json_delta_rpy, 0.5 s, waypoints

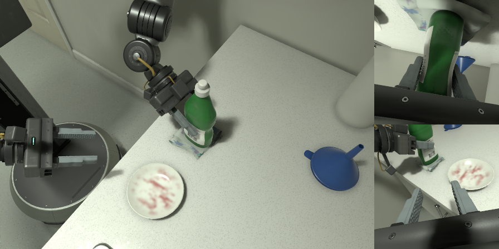R 508 5 111, 61 68 -41, 74 -67 -1, 50. L 658 207 76, 86 -11 -50, 13 99 0, 46. Camera 824 -94 651, -29 42 -86, 82 57 1

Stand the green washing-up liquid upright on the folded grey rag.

{"right": {"position": {"x": -0.7, "y": -0.2, "z": 0.3}}, "left": {"position": {"x": 1.5, "y": -4.1, "z": 13.9}, "rotation": {"roll": 0.0, "pitch": -0.2, "yaw": 0.0}, "grip": 0.33}}
